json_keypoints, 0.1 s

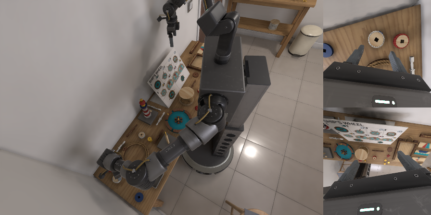R 339 -348 451, 0 0 -100, 0 -100 0, 110. L 595 505 77, 20 18 -96, 68 -74 0, 72. Base. Camera 135 594 1118, 22 -50 -84, -97 -20 -14
{"right": {"points": [339.4, -347.9, 570.7, 339.2, -282.8, 450.7, 339.3, -412.8, 450.6]}, "left": {"points": [572.0, 482.8, 192.8, 626.6, 471.0, 77.0, 564.3, 538.9, 77.4]}, "base": [0.0, 0.0, 0.000]}

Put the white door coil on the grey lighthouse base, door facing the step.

{"right": {"points": [339.3, -347.8, 570.7, 339.1, -282.7, 450.8, 339.2, -412.7, 450.7]}, "left": {"points": [576.8, 477.6, 187.6, 637.1, 480.2, 74.1, 564.5, 536.9, 74.2]}}
